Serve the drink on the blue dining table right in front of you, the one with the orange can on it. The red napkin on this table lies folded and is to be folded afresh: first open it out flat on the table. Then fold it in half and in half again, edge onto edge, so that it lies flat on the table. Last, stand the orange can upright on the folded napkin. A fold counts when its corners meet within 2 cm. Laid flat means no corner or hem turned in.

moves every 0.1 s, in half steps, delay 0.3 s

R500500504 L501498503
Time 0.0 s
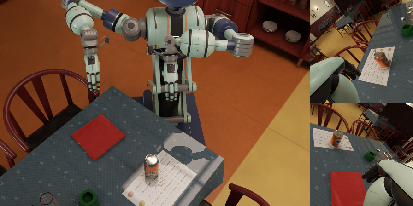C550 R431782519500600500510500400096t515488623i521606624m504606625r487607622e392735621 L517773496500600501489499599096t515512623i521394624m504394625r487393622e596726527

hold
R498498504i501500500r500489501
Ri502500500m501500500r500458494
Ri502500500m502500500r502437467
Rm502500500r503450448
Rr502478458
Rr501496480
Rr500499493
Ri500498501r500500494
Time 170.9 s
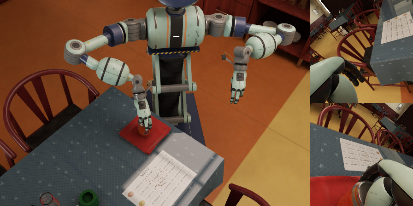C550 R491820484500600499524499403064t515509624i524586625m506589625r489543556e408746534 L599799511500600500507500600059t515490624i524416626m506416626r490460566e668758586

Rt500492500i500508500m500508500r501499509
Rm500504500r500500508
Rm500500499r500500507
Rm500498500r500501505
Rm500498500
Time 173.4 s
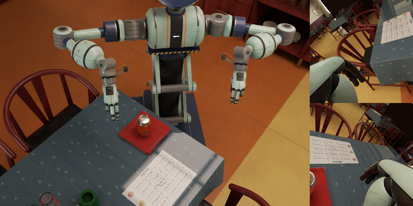C550 R450793481501600501508501400090t515494625i524600625m506600625r490540566e388753568 L599799511500600500507500600059t515490624i524416626m506416626r490460566e668758586

R422498496499510502500
R462498500
hold
hold
hold
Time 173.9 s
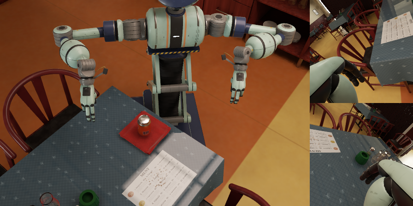C550 R427793480500600500497500400090t515494625i524600625m506600625r490540566e385759577 L599799511500600500507500600059t515490624i524416626m506416626r490460566e668758586

hold
hold
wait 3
R498498504
hold
hold
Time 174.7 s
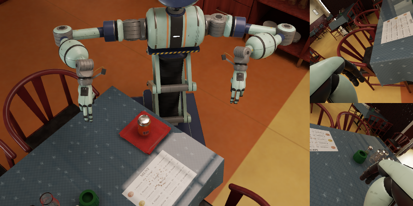C550 R427793480500600500497500400090t515494625i524600625m506600625r490540566e385759577 L599799511500600500507500600059t515490624i524416626m506416626r490460566e668758586

hold
hold
hold
hold
hold
hold
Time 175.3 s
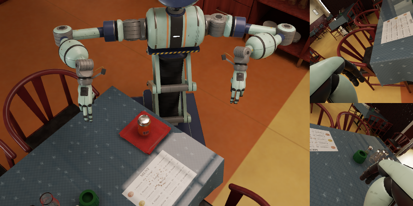C550 R426793480500600500497500400090t515494625i524600625m506600625r490540566e385759577 L599799511500600500507500600059t515490624i524416626m506416626r490460566e668758586

hold
hold
hold
hold
hold
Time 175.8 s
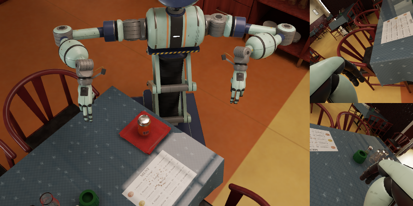C550 R426793480500600500497500400090t515494625i524600625m506600625r490540566e385759577 L599799511500600500507500600059t515490624i524416626m506416626r490460566e668758586

done
